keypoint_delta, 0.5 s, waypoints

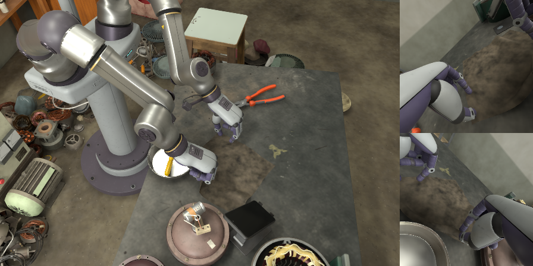R 1 782 440, 0 100 -10, 99 -1 -16, 0, tips 17 43 136, 23 58 137, 6 33 83, -11 29 75. L 86 812 615, 5 100 -3, -87 6 49, 13, tips 14 -24 138, 24 -71 138, 6 -37 99, -11 -30 88. Camera 833, -1 79 61, 100 1 0

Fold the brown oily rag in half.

R500500500t500504499i500497499m500500502r500500500 L504502494490498507479503514t503494499i500500500m500500500r500500499
